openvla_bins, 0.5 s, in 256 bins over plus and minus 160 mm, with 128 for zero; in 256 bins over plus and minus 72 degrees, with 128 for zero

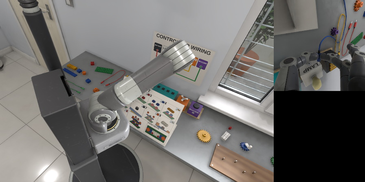R 8 -20 1265, -38 34 86, -62 -78 3, 4, tips 0 -15 159, 30 96 175, 0 12 160, -30 100 174. Base. Camera 992, 5 -68 -73

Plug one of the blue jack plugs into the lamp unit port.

148 157 139 138 111 126 0 128 128 128 128 128 128 128 128 128 128 125 129 128 128 128
